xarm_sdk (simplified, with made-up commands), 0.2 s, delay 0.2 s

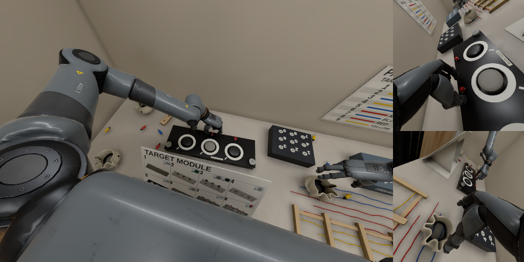R 391 -469 133, 0 0 -100, 8 100 0, 96, tips 17 -13 122, 29 102 125, 6 107 125, -13 40 67. L 504 47 62, 0 1 -100, -28 96 1, 18, tips 17 -22 123, 26 -70 125, 6 -44 74, -13 -41 66. Base. Head 17 57. Camera 117 20 666, 52 16 -84, 29 -96 0
right.set_servo_cartesian([391.5, -469.1, 133.0, 179.8, 0.0, 175.2])
right.set_gripper_position(850)
right.move_thumb(16.7, -12.9, 121.8)
right.move_index(28.6, 101.8, 124.9)
right.move_middle(5.6, 106.9, 124.6)
right.move_ring(-13.1, 40.2, 66.6)
left.set_servo_cartesian([503.5, 47.0, 61.7, 179.7, 0.0, -163.5])
left.set_gripper_position(162)
left.move_thumb(16.9, -22.0, 123.4)
left.move_index(25.6, -70.2, 124.8)
left.move_middle(5.6, -43.5, 74.2)
left.move_ring(-13.2, -40.7, 66.1)
base.move(0.0, 0.0, 0.0)
head.move(17.2, 57.3)

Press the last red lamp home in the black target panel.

right.set_servo_cartesian([391.5, -469.1, 133.1, 179.8, 0.0, 175.2])
right.move_thumb(16.6, -12.7, 122.0)
right.move_index(29.5, 105.8, 123.0)
right.move_middle(5.6, 107.0, 124.6)
right.move_ring(-13.2, 40.2, 66.2)
left.set_servo_cartesian([502.5, 46.5, 72.6, 179.7, 0.0, -163.5])
left.set_gripper_position(160)
left.move_thumb(17.0, -22.2, 123.2)
left.move_index(25.5, -70.6, 124.9)
left.move_middle(5.6, -43.6, 74.0)
left.move_ring(-13.3, -40.6, 65.7)
